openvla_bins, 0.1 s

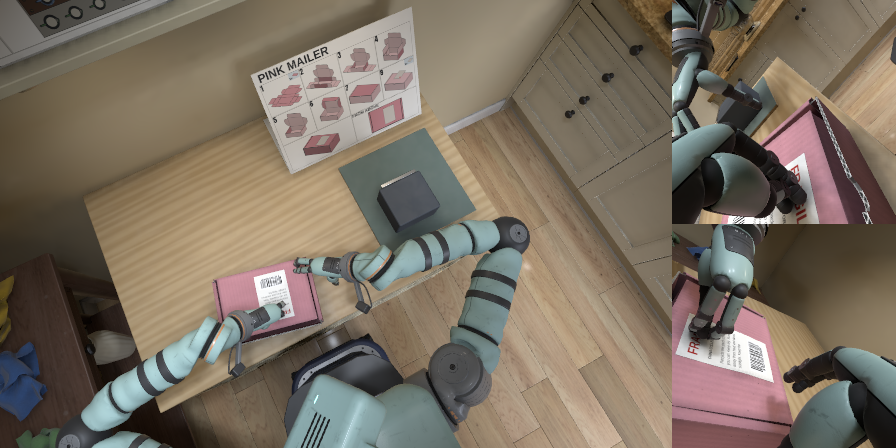R -46 121 963, -24 32 92, -93 -35 -12, 81, tips 13 -10 103, 18 89 104, 3 90 105. L -140 213 967, 8 16 98, -85 52 -2, 0, tips 11 -50 99, 17 -36 102, 3 -40 103. Base. Camera 1940, 0 -27 -96

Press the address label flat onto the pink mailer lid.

131 130 131 132 121 124 255 128 128 128 128 128 128 128 128 128 128 128 128 128 128 128 1 128 128 128 128 128 128 128 128 128 128 128 128
